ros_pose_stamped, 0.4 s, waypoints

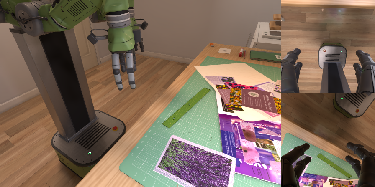R 521 -124 917, 3 6 -100, -54 84 4, 88, tips 18 -52 147, 18 52 146, -18 52 146, -18 -52 146. L 381 78 902, 0 0 -100, 0 -100 0, 126, tips 18 74 147, 18 -74 147, -18 -74 147, -18 74 147. Camera 801 -465 1144, -47 68 -56, 84 55 -4
right_pose: {position: {x: 0.5211, y: -0.1238, z: 0.9172}, orientation: {x: -0.280, y: 0.959, z: 0.025, w: 0.023}}
right_gripper: {position: 0.0876}
right_thumb: {thumb_x: 0.0184, thumb_y: -0.0516, thumb_z: 0.1467}
right_index: {index_x: 0.0184, index_y: 0.0520, index_z: 0.1465}
right_middle: {middle_x: -0.0184, middle_y: 0.0520, middle_z: 0.1465}
right_ring: {ring_x: -0.0184, ring_y: -0.0520, ring_z: 0.1465}
left_pose: {position: {x: 0.3809, y: 0.0778, z: 0.9017}, orientation: {x: -1.000, y: 0.000, z: 0.001, w: 0.001}}
left_gripper: {position: 0.1261}
left_thumb: {thumb_x: 0.0184, thumb_y: 0.0740, thumb_z: 0.1466}
left_index: {index_x: 0.0184, index_y: -0.0741, index_z: 0.1465}
left_middle: {middle_x: -0.0184, middle_y: -0.0741, middle_z: 0.1465}
left_ring: {ring_x: -0.0184, ring_y: 0.0741, ring_z: 0.1465}

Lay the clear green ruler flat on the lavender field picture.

right_pose: {position: {x: 0.5733, y: -0.0709, z: 0.8982}, orientation: {x: -0.409, y: 0.911, z: 0.036, w: 0.044}}
right_gripper: {position: 0.0672}
right_thumb: {thumb_x: 0.0184, thumb_y: -0.0410, thumb_z: 0.1427}
right_index: {index_x: 0.0184, index_y: 0.0409, index_z: 0.1427}
right_middle: {middle_x: -0.0184, middle_y: 0.0409, middle_z: 0.1427}
right_ring: {ring_x: -0.0184, ring_y: -0.0410, ring_z: 0.1427}
left_pose: {position: {x: 0.3808, y: 0.0776, z: 0.9018}, orientation: {x: -1.000, y: 0.000, z: 0.001, w: 0.001}}
